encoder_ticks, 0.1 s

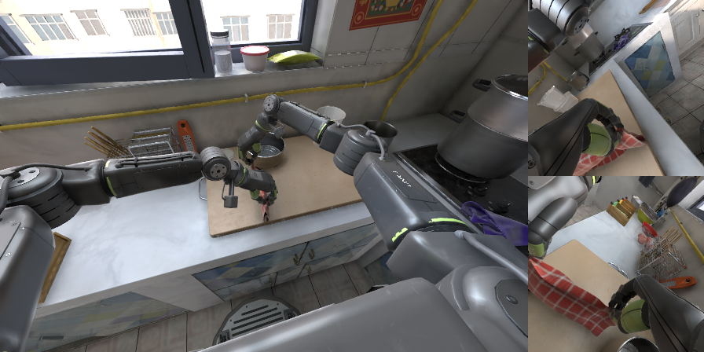R joints 78 20 -76 48 106 -75 -67, 599 -103 134, 0 -5 -100, 1 100 -5, 0, tips 16 45 122, 22 57 125, 6 53 123, -10 43 56, -22 41 51. L joints 86 17 -100 96 95 -39 -16, 407 -105 129, 0 -8 -100, 0 100 -8, 0, tips 16 -46 122, 24 -60 125, 5 -57 124, -10 -43 56, -22 -42 51. Torso joints 420. Base. Head -15 48. Camera 101 -22 607, 64 -17 -75, -26 -97 0
2940,2279,1181,2597,3258,1195,1286,0,16,45,122,22,57,125,6,53,123,-10,43,56,-22,41,51,3029,2243,906,3143,3133,1610,1871,0,16,-46,122,24,-60,125,5,-57,124,-10,-43,56,-22,-42,51,420,0,0,2048,1877,2594

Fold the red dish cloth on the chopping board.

2936,2257,1172,2585,3242,1206,1294,0,19,71,108,20,42,118,5,42,117,-11,43,56,-21,41,52,2999,2280,910,3162,3129,1638,1837,0,19,-71,108,21,-42,118,5,-43,117,-11,-42,56,-21,-41,52,420,0,0,2048,1876,2593
